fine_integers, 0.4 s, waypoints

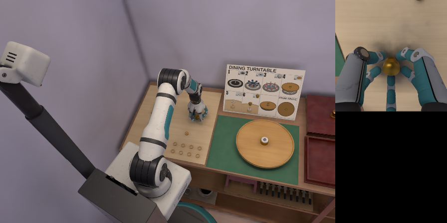R 635 140 35, 0 0 -100, 63 78 0, 43, tips 0 -29 147, 28 -9 147, 17 24 147, -17 24 147, -29 -9 147. Base. Camera -185 -410 1352, 45 44 -78, 52 -84 -17
63451,13974,3511,-10444,-29613,-2,4251,0,-2935,14672,2791,-901,14719,1699,2356,14710,-1720,2382,14698,-2857,-911,14669,0,0,0

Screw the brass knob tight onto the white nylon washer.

63456,13971,3534,-10445,-29616,-7,1571,0,-2277,14573,1944,-646,14540,1215,1638,14541,-1252,1667,14532,-2090,-694,14660,-7,-5,0
